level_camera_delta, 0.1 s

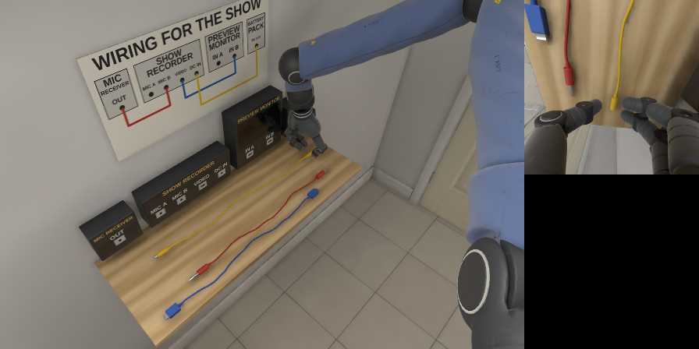R 152 799 886, 19 96 18, -74 2 68, 30, tips 0 -28 177, 15 23 160, -15 26 178. Base. Camera 850, 0 72 69, 100 0 0

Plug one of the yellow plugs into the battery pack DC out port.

R500503502498487496499t500500500i500501501m500500500 B500500500
